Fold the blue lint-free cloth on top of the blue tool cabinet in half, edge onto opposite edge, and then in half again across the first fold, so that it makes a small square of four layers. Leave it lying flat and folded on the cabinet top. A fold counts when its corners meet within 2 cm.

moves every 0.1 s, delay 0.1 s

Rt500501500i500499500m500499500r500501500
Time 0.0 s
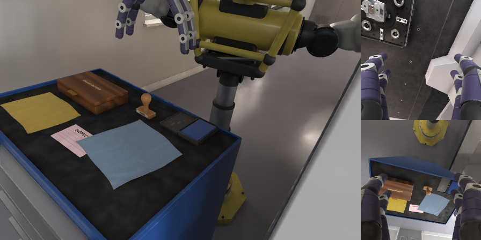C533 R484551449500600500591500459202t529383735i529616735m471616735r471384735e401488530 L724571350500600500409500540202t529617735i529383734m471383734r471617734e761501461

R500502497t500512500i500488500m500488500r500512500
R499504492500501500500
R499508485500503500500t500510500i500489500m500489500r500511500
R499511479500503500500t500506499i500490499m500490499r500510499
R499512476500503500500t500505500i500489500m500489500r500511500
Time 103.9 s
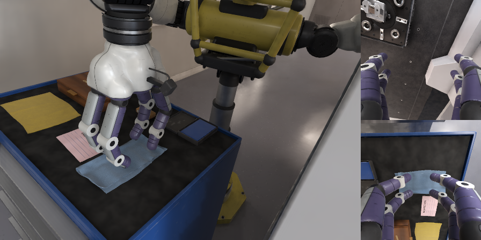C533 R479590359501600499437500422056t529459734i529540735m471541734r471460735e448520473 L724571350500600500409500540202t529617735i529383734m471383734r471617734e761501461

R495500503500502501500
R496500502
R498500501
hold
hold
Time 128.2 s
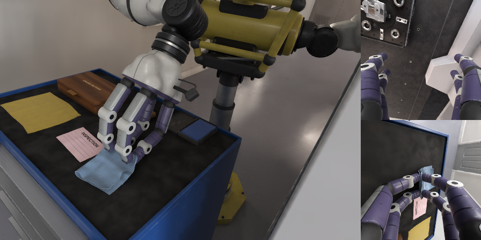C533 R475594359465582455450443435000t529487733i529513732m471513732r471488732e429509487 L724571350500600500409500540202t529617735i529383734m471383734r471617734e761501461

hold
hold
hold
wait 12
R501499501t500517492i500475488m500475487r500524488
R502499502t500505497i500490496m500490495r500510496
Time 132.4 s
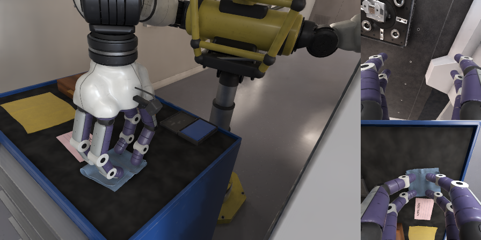C533 R473598356500600501439500421028t529473734i529527734m471526735r471473735e450526470 L724571350500600500409500540202t529617735i529383734m471383734r471617734e761501461

R507501509
R511500513e485493509
R514500517e483492511
R516500520m500501500
R517501520
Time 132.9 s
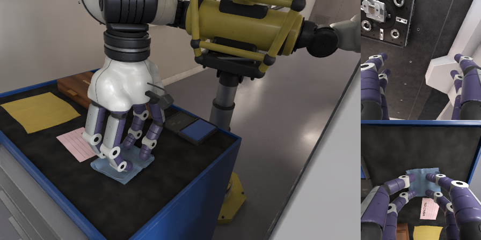C533 R478598362499600499439499421028t529474734i529527734m471526735r471473735e443523474 L724571350500600500409500540202t529617735i529383734m471383734r471617734e761501461

R517501520
R515500519
R512500516
R508501510t500499501e496497504
R505501506
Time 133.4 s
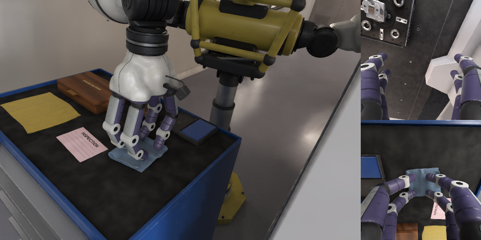C533 R485598372499600499439498421028t529474734i529527734m471527735r471473735e435522479 L724571350500600500409500540202t529617735i529383734m471383734r471617734e761501461

Rt500498501
R500500500
R500497500
R500493499t500499500m500499500
R498488497502500498500
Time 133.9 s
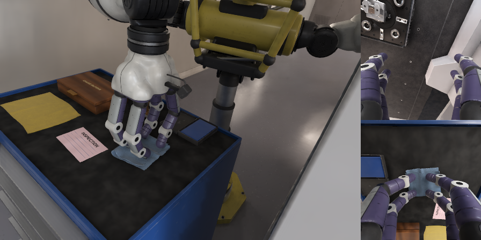C533 R486597373500600500439500421029t529472735i529527734m471527735r471473735e435521479 L724571350500600500409500540202t529617735i529383734m471383734r471617734e761501461

R495485493505500496500t500501499
R489487487507500494500
R486493483508500494500
R487498483507501495500m500501500
R489501485506501497500
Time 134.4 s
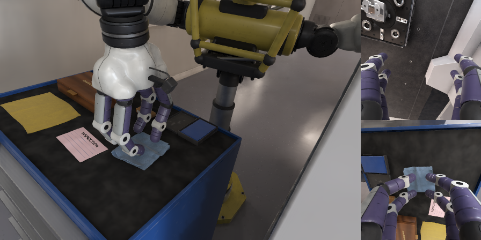C533 R482591368510599512440515421028t529473734i529527734m471526735r471473735e446523473 L724571350500600500409500540202t529617735i529383734m471383734r471617734e761501461

R491501488504500499500
R494503491502500500500
R496503494501500502500
hold
hold
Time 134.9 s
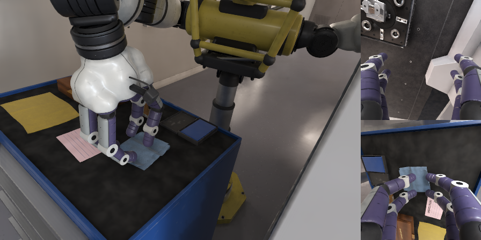C533 R478591364516597518441524423028t529473734i529527734m471527735r471473735e467529465 L724571350500600500409500541202t529617735i529383734m471383734r471617734e761501461

hold
hold
hold
R498505496499498501500
R496510493498497502500
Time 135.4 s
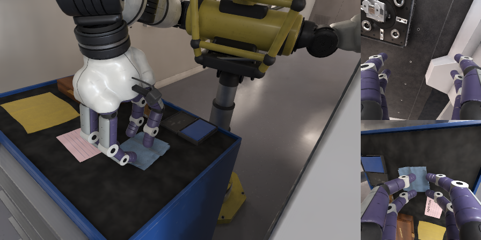C533 R478591363513598518441522423028t529473734i529527734m471527735r471473735e468528465 L724571350500600500409500540202t529617735i529383734m471383734r471617734e761501461

R497513493498497502500
R497512495498497502500
R498510497498498501500
R499506498
R501503501
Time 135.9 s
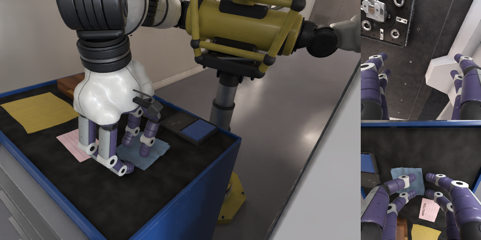C533 R477597360510598515444518419028t529473734i529527734m471527735r471473735e468531464 L724571350500600500409500540202t529617735i529383734m471383734r471617734e761501461

R503501503501500499500
R503501504
R504501505502500498500
R504500506502500498500
R505500507502500498500
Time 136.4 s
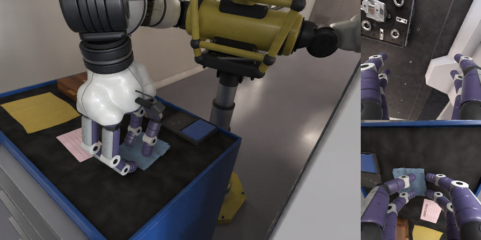C533 R478598362511598517444520419028t529473734i529527734m471527734r471473735e465531465 L724571350500600500409500540202t529617735i529383734m471383734r471617734e761501461

R505500507502500498500
R504500506
R503500505
R503500504e493495503
R502500503e497497500
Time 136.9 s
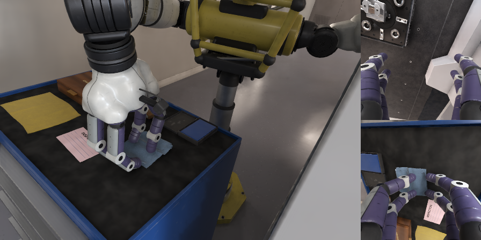C533 R480597365512597518445522420028t529473734i529527734m471527734r471473735e460531466 L724571350500600500409500540202t529617735i529383734m471383734r471617734e761501461

Re500500499
hold
R499501500
hold
hold
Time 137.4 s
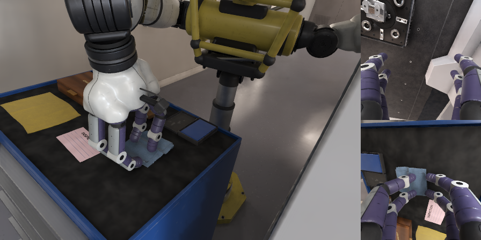C533 R481597366513597519445523420028t529473734i529527734m471527734r471473735e460530467 L724571350500600500409500541202t529617735i529383734m471383734r471617734e761501461

R500501500499500502500
R501501501496500504500
R501501502493500505500
R501501502491500506500
R501501501493503504500i500502501
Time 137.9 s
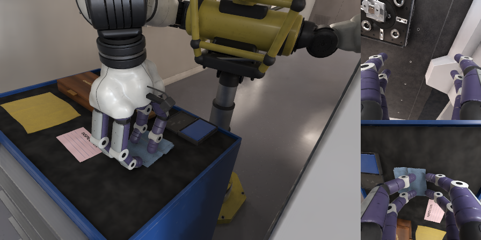C533 R481598366506599512443513419027t529473734i529526734m471527734r471473735e452527470 L724571350500600500409500540202t529617735i529383734m471383734r471617734e761502461

R503500500496506500500
R502500499499509498500i500502501
R502500499500511498500
R502500498501513499500e502498500
R502500498500513500500i500500501
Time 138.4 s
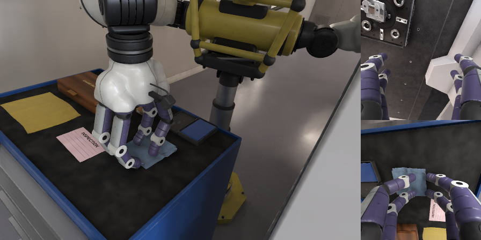C533 R482598366505600505432507427029t529473734i529527735m471527734r471473735e444525473 L724571350500600500409500541202t529617735i529383734m471383734r471617734e761501461

R503500498500514500500i500501500
R504501499500515500500i500499500
R504501498500516499500
R504500498500518499500
R504500499500518500500i500501500
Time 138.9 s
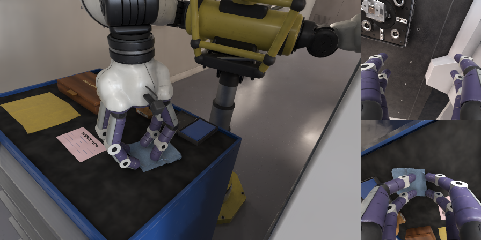C533 R484598364507600504414508450027t529473734i529526734m471527734r471473735e444525473 L724571350500600500409500540202t529617735i529383734m471383734r471617734e761501461

R505500499500518500500e499495502
R506500499499519500500i500502500e497493503
R506500498499519500500
R507500499500519499500i500501500
R507500499500519499500
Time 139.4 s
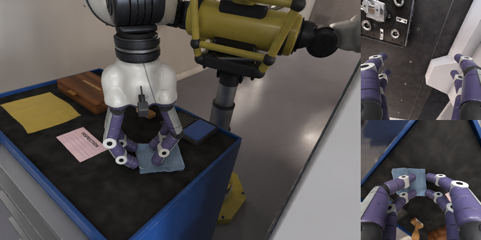C533 R487598364507600501402507484029t529473734i529527735m471527734r471473735e444523474 L724571350500600500409500540202t529617735i529383734m471383734r471617734e761501461

R507501499500519500500i500499500
R507500499500519500500
R508500499500518500500e500494503
R508500499499517500500e499494502
R508500499499517499500e499495501
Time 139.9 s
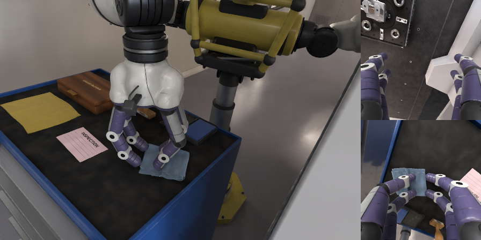C533 R491598363507600499402507519028t529473734i529527734m471527735r471473735e444521475 L724571350500600500409500540202t529617735i529383734m471383734r471617734e761501461

R508500499500516499500
R507500498500515499500
R508501499500514500500
R506500499500513500500
R506500499500512500500
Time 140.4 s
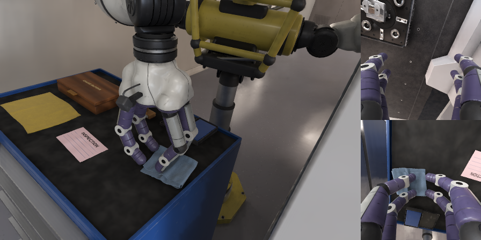C533 R495598363506600497412507547028t529473734i529527734m471527735r471473735e445519475 L724571350500600500409500540202t529617735i529383734m471383734r471617734e761501461

R506501499500510500500
R506501499500509500500
R504500499499506500500
hold
hold
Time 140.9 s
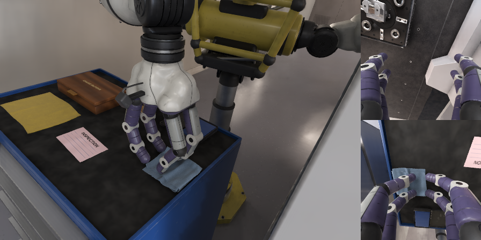C533 R497598362505600495421507561028t529473734i529527734m471527734r471473735e446518474 L724571350500600500409500540202t529617735i529383734m471383734r471617734e761501461

R499500501497500496500e486499506
R498499501495500493500
R498499501494500492500
R500500500495500493500
R503500498497501496500
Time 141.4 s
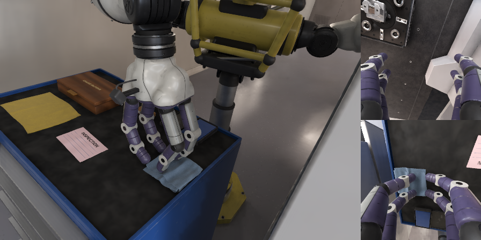C533 R497598362513598489422517560028t529473734i529527734m471527734r471473735e438518478 L724571350500600500409500541202t529617735i529383734m471383734r471617734e761501461

R504501496499502498500
R506501495500502499500
R507501494500502500500
R507501493500502500500
R507501493500502500500
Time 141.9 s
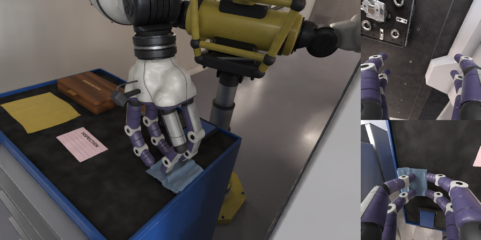C533 R500598360516598487425520562028t529473734i529527734m471527734r471473735e437520478 L724571350500600500409500540202t529617735i529383734m471383734r471617734e761501461

R507501494499502500500
R506501495499502500500i500501500
R504501496m500500501
R502501497
hold
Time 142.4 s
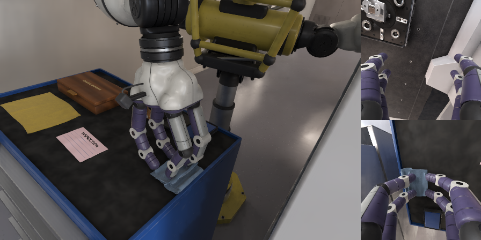C533 R503598357515598487426520565028t529473734i529527734m471527735r471473735e441520476 L724571350500600500409500540202t529617735i529383734m471383734r471617734e761501461

R501501500
hold
R500501499500501500500
Re501497501
R500501500
Rm500501500
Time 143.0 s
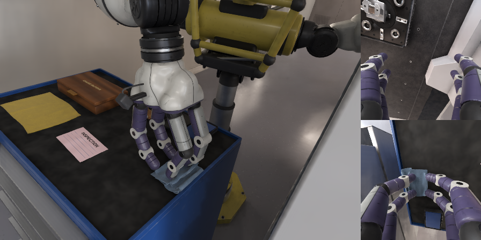C533 R503598357515598487427520565029t529473734i529527734m471526735r471473735e442520476 L724571350500600500409500540202t529617735i529383734m471383734r471617734e761501461

Rt500499500m500502500r500499500
R499499502499499500500
R498497504500498500500t500497500i500503500m500506500r500497500
R497494505501497501500r500497500
R497492503503498503500t500495500i500505500m500505500r500495500
